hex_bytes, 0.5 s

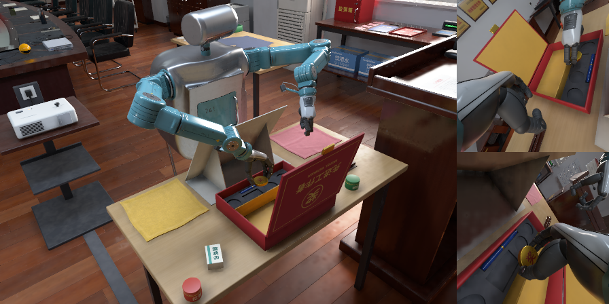R 76 757 1013, 12 98 -16, 79 1 61, 49, tips 16 17 125, 21 80 126, 4 81 125. L 261 652 1153, 0 100 0, -5 0 100, 19, tips 17 -23 106, 17 -70 108, 6 -44 74. Base. Camera 854, -3 53 85, 100 5 0

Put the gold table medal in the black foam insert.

86BA9B9AA80177C7FAA3F800800800800800800800800800800800800800800800CD8800800800800800800800800800800800800
